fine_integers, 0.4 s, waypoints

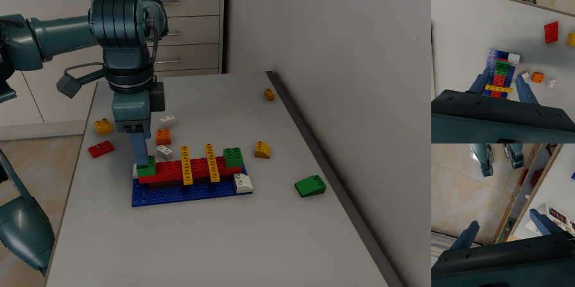R 351 -34 285, 0 0 -100, 0 100 0, 110. L 321 365 112, 0 0 -100, -81 59 0, 56. Base. Camera 691 183 463, -54 52 -66, 68 73 2
35105,-3392,28540,-14,-31414,-13,11000,32072,36456,11163,14241,-27997,-39,5607,0,0,0

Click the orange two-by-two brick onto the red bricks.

35087,-3386,28543,-13,-31417,-11,11000,29351,39500,10830,7619,-30493,-16,5639,-5,-14,2
